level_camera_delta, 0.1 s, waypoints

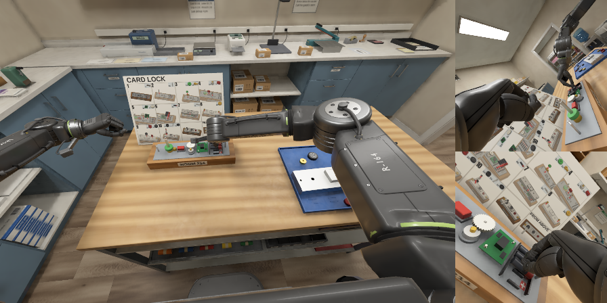R -49 473 464, 0 100 7, -9 -7 99, 0, tips 13 36 105, 20 41 105, 5 41 105, -8 35 49, -18 34 44. L -365 379 435, 59 73 34, -67 68 -30, 0, tips 29 -54 85, 17 -35 54, 4 -34 54, -8 -32 49, -19 -32 46. Base. Head -5 48. Camera 550, 0 74 67, 100 0 0

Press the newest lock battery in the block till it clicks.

R500507500500500500500t501508498i498497498m500497499r500500501l501499500 L500501501500500500500t500499500i500500500m500500500r500500501l500501500 B500500500 E499500
